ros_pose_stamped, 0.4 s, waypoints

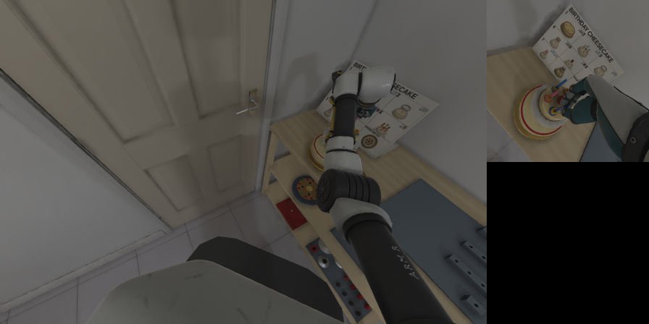R 694 -148 246, -1 3 -100, 94 -35 -2, 0, tips 15 39 124, 23 54 125, 6 55 125, -10 40 64, -21 39 59. Base. Camera 62 25 695, 55 22 -80, 37 -93 0
pose: {position: {x: 0.6943, y: -0.1475, z: 0.2459}, orientation: {x: -0.823, y: -0.569, z: -0.001, w: 0.014}}
gripper: {position: 0.0004}
thumb: {thumb_x: 0.0155, thumb_y: 0.0388, thumb_z: 0.1245}
index: {index_x: 0.0232, index_y: 0.0536, index_z: 0.1248}
middle: {middle_x: 0.0061, middle_y: 0.0548, middle_z: 0.1251}
ring: {ring_x: -0.0096, ring_y: 0.0403, ring_z: 0.0644}
little: {little_x: -0.0215, little_y: 0.0387, little_z: 0.0586}
base: {forward: 0.0000, left: 0.0000, turn_left: 0.000}

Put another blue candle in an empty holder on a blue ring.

pose: {position: {x: 0.6936, y: -0.1478, z: 0.2394}, orientation: {x: -0.823, y: -0.568, z: -0.009, w: 0.003}}
gripper: {position: 0.0000}
thumb: {thumb_x: 0.0155, thumb_y: 0.0393, thumb_z: 0.1237}
middle: {middle_x: 0.0061, middle_y: 0.0540, middle_z: 0.1247}
ring: {ring_x: -0.0097, ring_y: 0.0403, ring_z: 0.0642}
little: {little_x: -0.0213, little_y: 0.0387, little_z: 0.0586}
base: {forward: 0.0001, left: 0.0001, turn_left: 0.000}
